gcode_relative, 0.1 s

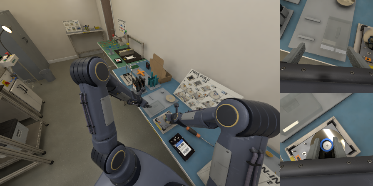R 506 24 60, 50 29 -82, 50 -87 0, 31. L 491 236 126, 61 -20 -76, -31 -95 0, 101. Camera 44 41 736, 61 34 -71, 49 -87 0

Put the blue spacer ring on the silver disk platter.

T1 G91 G1 X0.5 Y-1.0 Z0.2 A0.0 B0.0 C0.0 S20.8
T2 G91 G1 X0.0 Y-0.1 Z0.0
